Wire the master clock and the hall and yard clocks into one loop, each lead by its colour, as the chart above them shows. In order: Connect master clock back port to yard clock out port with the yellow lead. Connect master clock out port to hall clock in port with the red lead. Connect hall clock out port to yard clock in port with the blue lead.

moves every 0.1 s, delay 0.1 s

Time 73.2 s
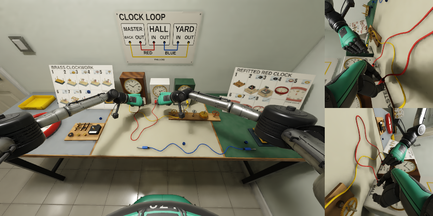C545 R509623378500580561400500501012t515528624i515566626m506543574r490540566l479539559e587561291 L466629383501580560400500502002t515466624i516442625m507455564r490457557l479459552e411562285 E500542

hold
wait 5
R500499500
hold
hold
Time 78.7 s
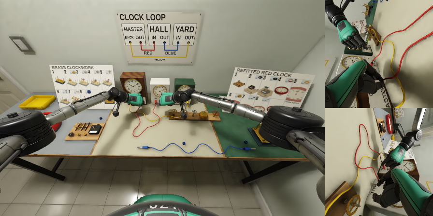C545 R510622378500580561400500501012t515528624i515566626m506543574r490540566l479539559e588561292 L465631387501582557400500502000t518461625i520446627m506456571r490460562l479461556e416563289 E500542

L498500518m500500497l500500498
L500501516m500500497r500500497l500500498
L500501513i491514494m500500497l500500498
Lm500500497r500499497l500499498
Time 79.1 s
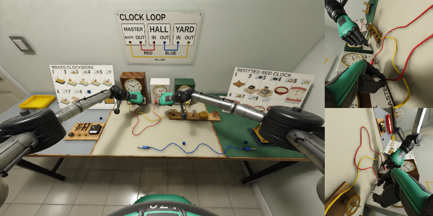C545 R510622378500580560400500501012t515528624i515566626m506543574r490540566l479539559e588561292 L465631391501582557400500502000t520460625i527449626m506456567r491460559l479460554e421563291 E500542

Lm500500497l500499498
Li499517493
Lm500499498r499499499
Ll500499499
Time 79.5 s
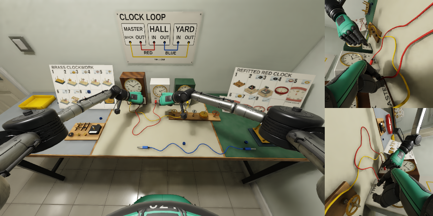C545 R510622378500580560400500501012t515528624i515566626m506543574r490540566l479539559e588561291 L465632390501582557400499502000t518459625i517448626m506456563r490459557l479459552e422564291 E500542

hold
R502499500500502500500 L499496505r500499499
R505497497500504500500 L499496501
R508493493500506500500 L499496498
R511490488499508500500e518492494 L499495497
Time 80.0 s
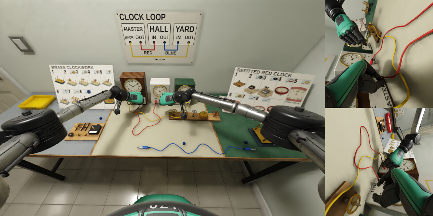C545 R511621377503580560400500505012t515528624i515566626m506543574r490540566l479539559e591560290 L465632390501582557400499502000t517459625i517448626m506455563r490458556l478458551e420563289 E500542

R514487483499510501500e521494490 Lt499487495i502514495r500499500l500500501
R517484480500512501500e523498486 L500495500t499498498i500504498m500501505r500501504
R519482479500513500500 Lt499509500i499491500m500500506r500502508l500501504
R519484479500514500500 L499496500t498512499i499490499m500502508r500501506l501502505
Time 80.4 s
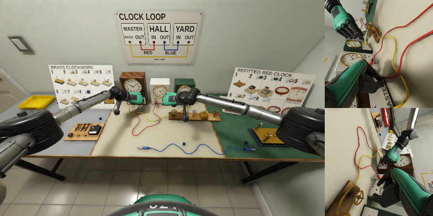C545 R518616370511580559402499520012t515528624i515566626m506543574r490540566l479539559e600559284 L465632389501582557400499502000t517461625i516447626m506456565r490458558l478458552e420563289 E500542

R519484481500514500500 Lt498512499i499486498m500500507r500501503l500502504
R520486483499513500500 L499500499t499508500i499487498m500500502r500500502
R520489484499513500500 L500496496t500503500i499493500m500500502r500500502l500500502
R518493483499513500500 L500486492500499500500i499499501m500500502r500500502
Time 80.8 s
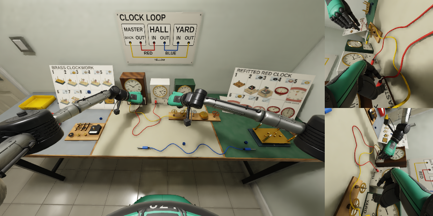C545 R527610362522580555408499538012t515528624i515566626m506543574r490540566l479539559e608560279 L465631389501582558400500502014t515473624i515432624m506456572r490460563l478460556e418563289 E500542

R517495481500514500500 L499479484500495501500i500503501m500500502r500500502
R518497481500514500500 L499481475500488501500l500500501e463472487
R518498482500513500500 L499487470500484500500e466465488
R516499485499511500500 L499491472500484499500e475469490
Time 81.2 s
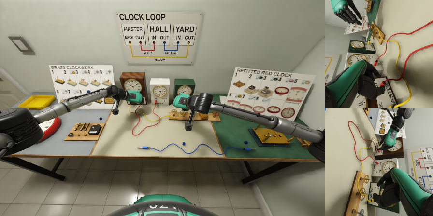C545 R536608354533581549418498558012t515528624i515566626m506543574r490540566l479539559e612561273 L464623380491581558401498487013t515473624i515434625m506457574r490459566l478460558e405552284 E500542

R515499487499510500500 L500492475499486499500l501500501e482482489
R515500486499510500500 L501493476499485500500e485496487
R516499484500511500500 L500494476500484500500
R517499482500512500500 L499495475500482500500l500501501
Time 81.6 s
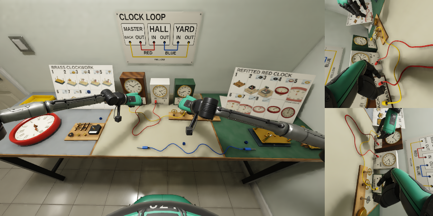C545 R541608348538581544426498568012t515528624i515566626m506543574r490540566l479539559e615561269 L464620371481582555405498469013t515473624i515434625m506456574r490459566l479460559e398549278 E500542

R518499481499513500500 L497495473500481500500
R520500481499513500500 L497496472501481501500
R521501481499513500500 L497498471501481501500
R521500482500513500500 L499500471501480500500
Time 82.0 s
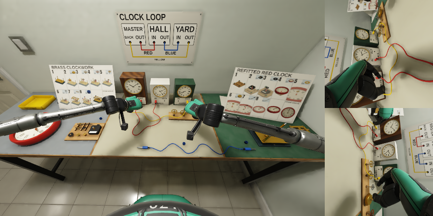C545 R551608339546582535442498581012t515528624i515566626m506543574r490540566l479539559e619560264 L462618357465581547418499443013t515473624i515434625m506456574r490459566l478461560e394555272 E500542

R521500482500513500500 L499500470500480500500
R521501482499513500500e507495491 L499500469500481501500
R520502482499514499500e506495493 L499501469500481501500
R520504482499514499500 L499502470500480501500
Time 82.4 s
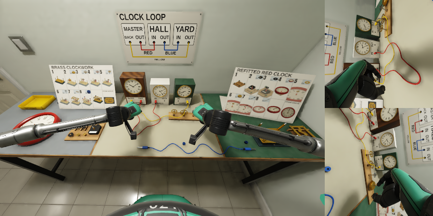C545 R559608332550582527456498590012t515528624i515566626m506543574r490540566l479539559e622558260 L461618346455581538435499424013t515473624i515434625m506456574r490459566l478461560e394559270 E500542

R521506482499513500500 L498501470500480501500
R523508482499513500500 L498501469500481501500e508509505
R523509481499513500500 L497499468500481501500
R523510479500513500500 L497498468499481501500
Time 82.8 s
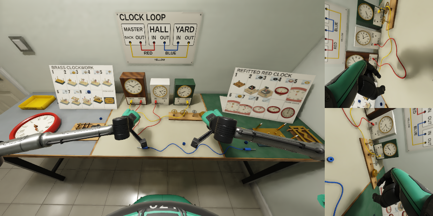C545 R568611324554582516474499597012t515528624i515566626m506543574r490540566l479539559e625557255 L460618333446580525458501409013t515473624i515434625m506456574r490459566l478461560e396563271 E500542

R524509478500513500500 L497498467499481501500e511510506
R521508480499513500500 L498497467499481502500e512508509
R516508485499511500500 L498498466499481502500e513510508
R510507491499509500500 L499499473499484501500
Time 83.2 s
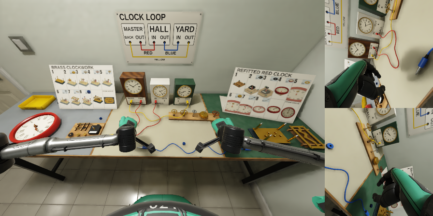C545 R577615315556583505492499600012t515528624i515566626m506543574r490540566l479539559e627555250 L458617319441580510484501401013t515473624i515434625m506456574r490459566l478461560e400566273 E500542

R505504495500506500500 L500501485499488501500
R500501499500504500500 L500501495499493501500
L500501499
L500501500499499501500
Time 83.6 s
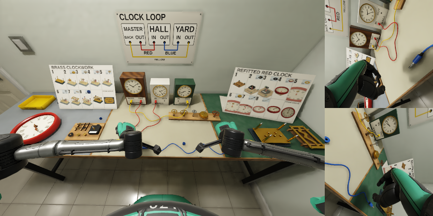C545 R579616313556583500500499600012t515528624i515566626m506543574r490540566l479539559e626557251 L458617312440580501499500400013t515473624i515434625m506456574r490459566l478461560e403569274 E500542

hold
hold
hold
B500497500
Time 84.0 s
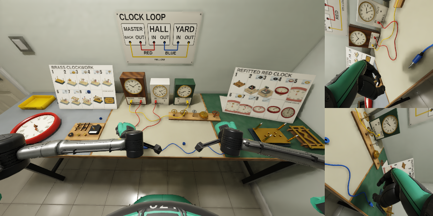C545 R579616313556583500500499600012t515528624i515566626m506543574r490540566l479539559e626557251 L458617312439580500500500400013t515473624i515434625m506456574r490459566l478461560e403569274 E500542

R500500500 B499487500
B499474500
B498464500
B498459500
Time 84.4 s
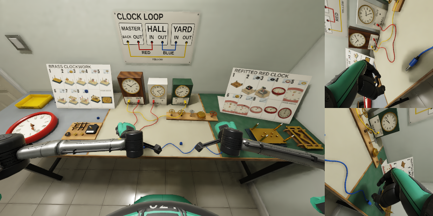C545 R579616313557583500500499600012t515528624i515566626m506543574r490540566l479539559e628557251 L458617312440580500500500400013t515473624i515434625m506456574r490459566l478461560e404569274 E500542

B498459501
B499465501
B499475500
hold
